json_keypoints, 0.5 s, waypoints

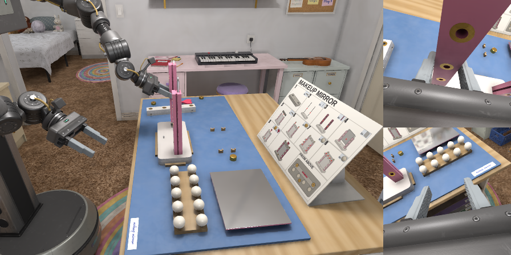R 545 -361 975, 85 -18 -50, -21 -98 0, 60. L 734 22 989, 86 12 -50, 13 -99 0, 40. Base. Camera 829 -991 1386, -1 88 -48, 100 1 0
{"right": {"points": [443.4, -338.7, 1034.2, 553.5, -321.9, 974.4, 536.8, -399.8, 974.8]}, "left": {"points": [630.9, 8.3, 1049.2, 737.6, -7.3, 988.7, 729.6, 51.9, 988.9]}, "base": [0.0, 0.0, 0.000]}

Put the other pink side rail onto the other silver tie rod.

{"right": {"points": [443.1, -338.7, 1034.5, 553.3, -321.9, 974.8, 536.6, -399.8, 975.1]}, "left": {"points": [629.9, 8.1, 1035.3, 735.9, -2.9, 974.8, 729.3, 46.5, 974.9]}, "base": [-0.1, 0.0, 0.000]}
